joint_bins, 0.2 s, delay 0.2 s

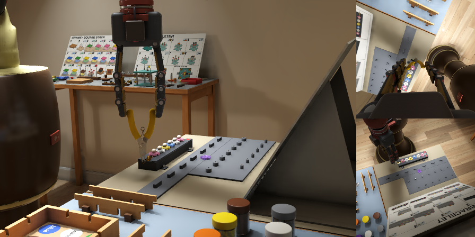R joints 30 11 36 94 0 38 56, 487 -261 143, 0 0 -100, -100 -7 0, 58. Torso joints 255. Camera 636 -1063 287, -9 97 -21, 100 9 -2

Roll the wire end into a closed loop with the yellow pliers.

128 129 128 128 128 127 129 112 128
